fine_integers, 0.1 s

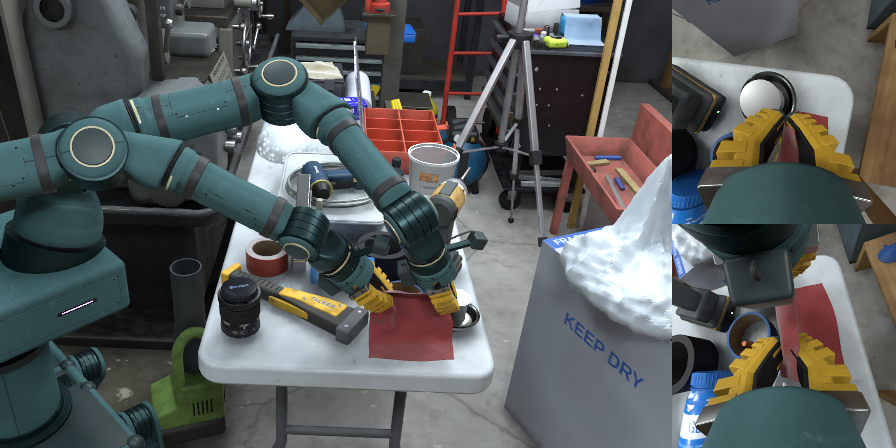R 496 496 78, 41 58 -70, 70 -70 -17, 0. L 575 575 78, 19 41 -89, 70 -70 -17, 0. Camera 1095 -239 772, -60 62 -51, 70 72 4
49648,49563,7785,-23888,-8949,-8868,2,57521,57480,7755,-25901,-10128,-4823,23

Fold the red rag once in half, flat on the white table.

49814,49457,7285,-23611,-8515,-8481,31,57718,57272,7355,-25531,-9763,-4350,0
